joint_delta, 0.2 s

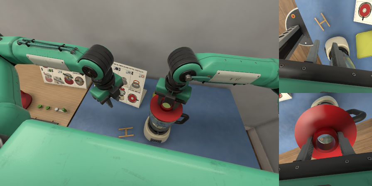R joints 86 27 -80 131 -88 98 -63, 370 -52 1169, 0 0 -100, -22 -98 0, 54. L joints 92 50 -85 144 95 -92 -21, 339 173 1167, 0 -2 -100, 90 -43 1, 28. Torso joints 788. Base. Head 12 54. Camera 127 15 1568, 57 12 -82, 20 -98 0

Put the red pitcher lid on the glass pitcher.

R497501498502496499500490 B500500500 E501500
